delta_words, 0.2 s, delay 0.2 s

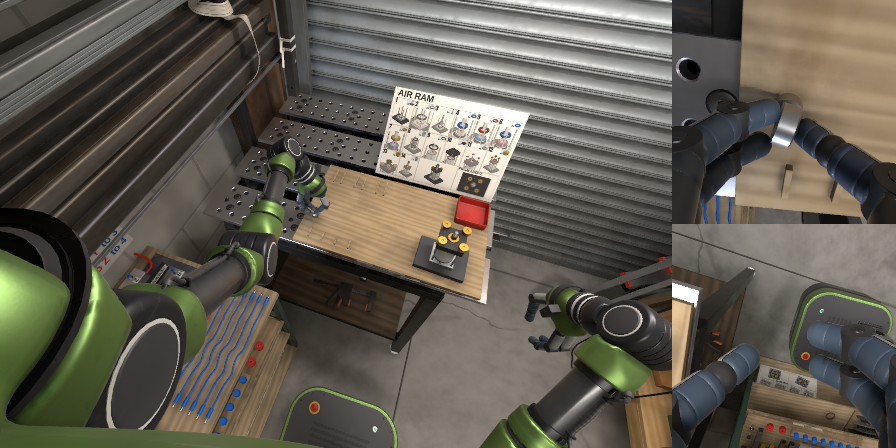R 428 672 182, 0 100 0, 6 0 -100, 29, tips 0 -24 145, 12 22 146, -12 22 147. L -73 808 600, -1 100 0, 95 1 -31, 9, tips 0 14 146, 12 -11 147, -12 -14 147. Base. Camera 859, 0 83 56, 100 0 0

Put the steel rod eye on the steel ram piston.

Rt500500500i500500500m500499500 L right 41 up 59 near 17 ccw 1 close 9t500490496i500507497m500509497 B500500500
